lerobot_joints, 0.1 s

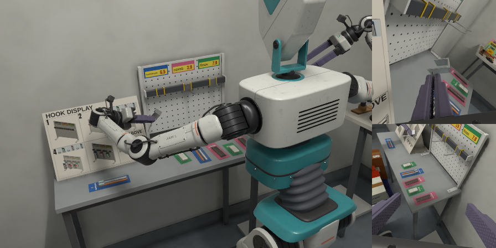R joints -37 70 95 125 -50 96 -15, 288 -336 397, 53 58 -63, 76 -65 3, 128. L joints 52 45 -25 51 -63 94 -42, 574 296 192, 18 -92 -35, -69 -37 62, 4. Torso joints 305. Base. Camera -649 733 804, 80 -40 -45, -47 -88 -6
{"right_j1.pos": -37.1, "right_j2.pos": 69.6, "right_j3.pos": 95.4, "right_j4.pos": 124.6, "right_j5.pos": -49.7, "right_j6.pos": 95.5, "right_j7.pos": -15.2, "right_grip.pos": 100, "left_j1.pos": 52.0, "left_j2.pos": 44.9, "left_j3.pos": -24.9, "left_j4.pos": 51.1, "left_j5.pos": -63.2, "left_j6.pos": 94.0, "left_j7.pos": -41.6, "left_grip.pos": 3, "t1.pos": 305.0, "forward.pos": 0.0, "left.pos": 0.0, "turn_left.pos": 0.0}

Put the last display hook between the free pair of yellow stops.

{"right_j1.pos": -37.1, "right_j2.pos": 69.5, "right_j3.pos": 95.5, "right_j4.pos": 124.6, "right_j5.pos": -49.6, "right_j6.pos": 95.5, "right_j7.pos": -15.2, "right_grip.pos": 100, "left_j1.pos": 50.0, "left_j2.pos": 45.4, "left_j3.pos": -23.6, "left_j4.pos": 56.1, "left_j5.pos": -60.5, "left_j6.pos": 89.2, "left_j7.pos": -30.5, "left_grip.pos": 0, "t1.pos": 305.0, "forward.pos": 0.0, "left.pos": 0.0, "turn_left.pos": 0.0}
